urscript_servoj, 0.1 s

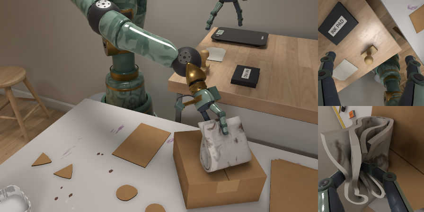R joints 77 -7 -86 32 -146 40 57, 636 42 134, 78 8 -62, -62 -6 -78, 4, tips 0 -25 96, 0 -10 91. L joints 132 44 -125 101 115 -79 136, 409 182 284, 0 0 -100, 0 -100 0, 83, tips 0 50 96, 0 -49 97. Torso joints 372. Camera 972 -226 477, -77 31 -56, 37 93 1
servoj([1.3460, -0.1152, -1.4957, 0.5625, -2.5568, 0.7022, 0.9928]) # right
rq_move(244) # right
set_thumb([0.000, -0.025, 0.096]) # right
set_index([0.000, -0.010, 0.091]) # right
servoj([2.3123, 0.7737, -2.1846, 1.7613, 2.0026, -1.3855, 2.3730]) # left
rq_move(0) # left
set_thumb([0.000, 0.050, 0.096]) # left
set_index([0.000, -0.049, 0.097]) # left
set_torso([0.372])

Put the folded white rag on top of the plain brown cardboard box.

servoj([1.3243, -0.0931, -1.4850, 0.6081, -2.5057, 0.7569, 0.9535]) # right
rq_move(255) # right
set_thumb([0.000, -0.007, 0.091]) # right
set_index([0.000, -0.023, 0.081]) # right
